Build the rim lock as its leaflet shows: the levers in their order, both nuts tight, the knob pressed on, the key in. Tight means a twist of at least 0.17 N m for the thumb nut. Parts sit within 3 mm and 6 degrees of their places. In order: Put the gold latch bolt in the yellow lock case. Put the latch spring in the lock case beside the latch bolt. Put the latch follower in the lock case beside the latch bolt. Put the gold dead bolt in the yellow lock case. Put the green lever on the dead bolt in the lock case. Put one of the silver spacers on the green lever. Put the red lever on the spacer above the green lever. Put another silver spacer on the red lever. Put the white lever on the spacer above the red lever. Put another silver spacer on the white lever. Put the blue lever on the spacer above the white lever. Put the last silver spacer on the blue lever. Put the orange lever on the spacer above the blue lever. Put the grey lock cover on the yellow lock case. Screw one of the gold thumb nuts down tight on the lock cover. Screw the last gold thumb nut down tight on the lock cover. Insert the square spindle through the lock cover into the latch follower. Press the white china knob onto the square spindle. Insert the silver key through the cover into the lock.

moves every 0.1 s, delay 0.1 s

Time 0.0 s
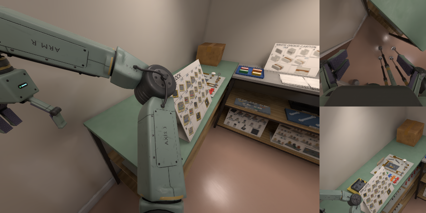C536 R418557303500600500600500502120e496538323 E499536

hold
E491502
E468506
E434512
E400517
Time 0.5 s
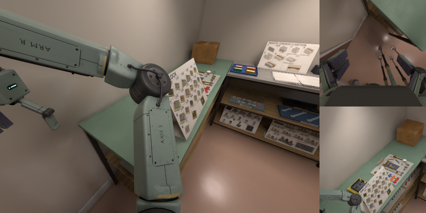C537 R411557294500600500599500512120e486538322 E493537

E373522
E359525
E359525
E375522
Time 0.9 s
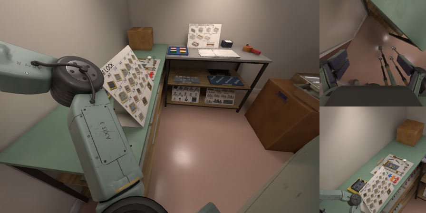C543 R388555239500600500578500562120e438535302 E462543

E404517
E441510
hold
hold
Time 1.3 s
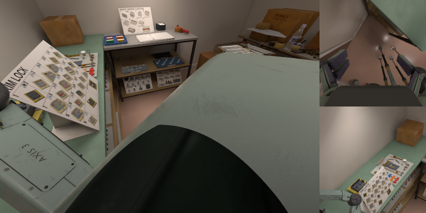C546 R391554203500600500554500584120e418534278 E443546

hold
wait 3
E498501
E482503
E453507
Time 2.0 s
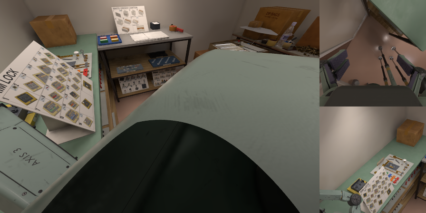C546 R391553201500600500553500585120e417534277 E442546

E422511
E405514
E408513
E432510
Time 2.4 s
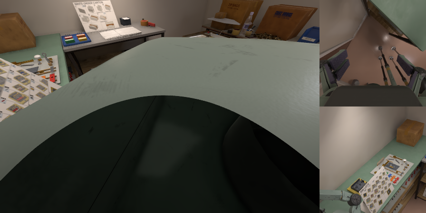C549 R404552171500600500525500597120e406533251 E425549

hold
hold
hold
hold
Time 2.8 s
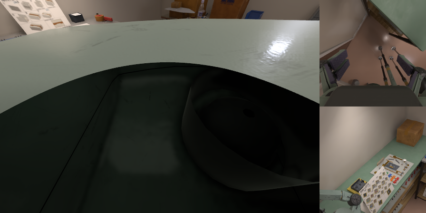C550 R416552155500600500507500600120e404533234 E414550

hold
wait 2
R500497500
R500491500e500491500
R500484500e500483500
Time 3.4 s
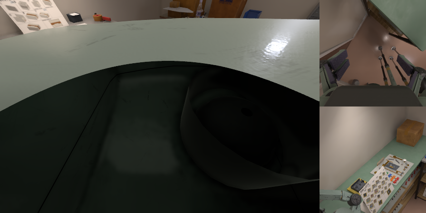C550 R416551155500600500507500600120e404532234 E414550

R500477500e500477500
R500473500e501475499
R500473500e501475499
R500476500e500477500
